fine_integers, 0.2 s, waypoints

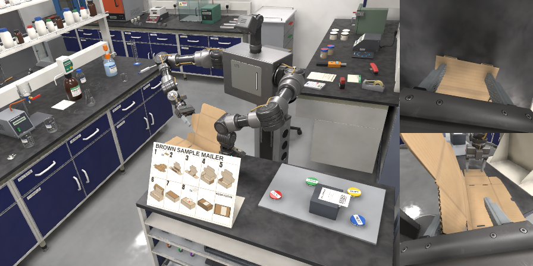R 402 -161 1024, 9 88 -46, 97 3 26, 70. L 483 177 905, 0 0 -100, 100 2 0, 80. Base. Camera 1415 1117 1995, -53 -65 -54, -73 68 -9
40190,-16146,102384,-14523,-17562,-11578,7029,48345,17711,90483,22023,22366,-24,8009,0,0,0

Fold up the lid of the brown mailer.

39625,-16169,102184,-14411,-17770,-11872,6226,48303,17747,89888,22192,22287,-92,8021,5,-1,-7
